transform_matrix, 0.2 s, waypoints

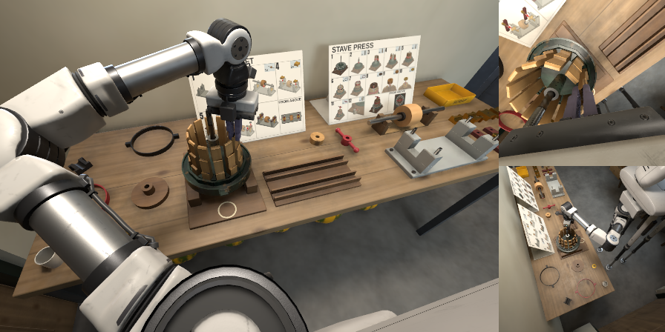R 665 -96 1046, 0 1 -100, -50 -87 -1, 7. Base. Camera 244 -20 1417, 63 -17 -76, -26 -96 0
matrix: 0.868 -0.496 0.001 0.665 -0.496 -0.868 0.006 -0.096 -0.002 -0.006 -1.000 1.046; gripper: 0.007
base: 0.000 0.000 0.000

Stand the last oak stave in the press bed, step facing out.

matrix: 0.868 -0.497 -0.001 0.665 -0.497 -0.868 0.006 -0.095 -0.004 -0.005 -1.000 1.045; gripper: 0.018
